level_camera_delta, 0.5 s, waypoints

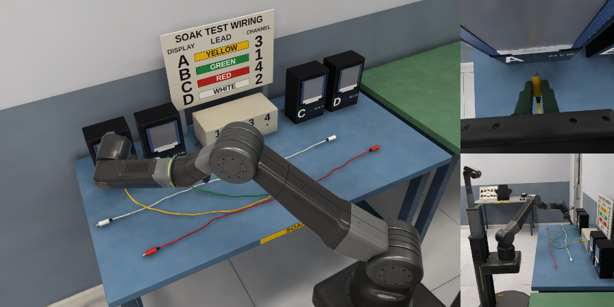R -377 828 859, -20 89 41, 90 1 43, 13. Base. Camera 881, -3 65 76, 100 5 0

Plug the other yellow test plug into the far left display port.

R497500512500500500488 B500500500
